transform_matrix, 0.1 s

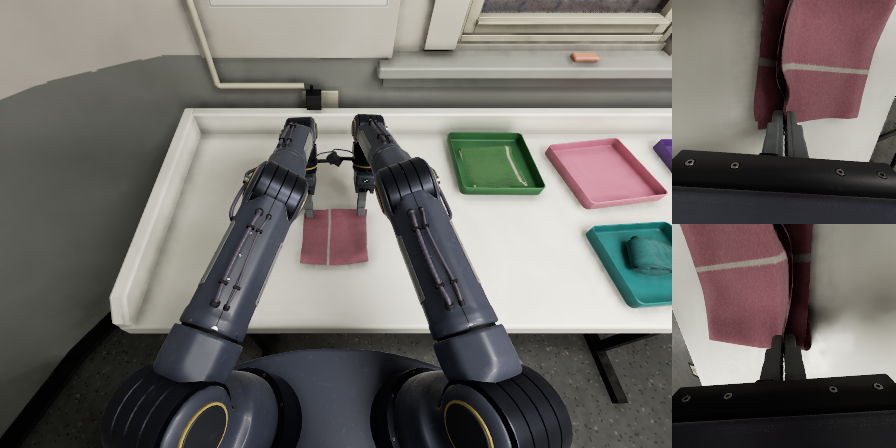R 567 -68 33, -50 5 -87, 87 0 -50, 2. L 565 75 26, -50 -6 -87, -87 0 50, 2. Base. Head 0 56. Camera 46 0 748, 56 0 -83, 0 -100 0
right matrix: 0.025 0.867 -0.498 0.567 0.999 0.000 0.050 -0.068 0.043 -0.498 -0.866 0.033; gripper: 0.002
left matrix: 0.033 -0.867 -0.498 0.565 -0.998 -0.004 -0.058 0.075 0.048 0.499 -0.865 0.026; gripper: 0.002
base: 0.000 0.000 0.000
head: 0.001 0.979

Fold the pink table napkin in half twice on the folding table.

right matrix: 0.024 0.873 -0.487 0.566 0.999 0.000 0.050 -0.068 0.044 -0.488 -0.872 0.034; gripper: 0.001
left matrix: 0.028 -0.873 -0.487 0.565 -0.998 -0.001 -0.055 0.075 0.048 0.488 -0.872 0.026; gripper: 0.000
head: 0.000 0.979
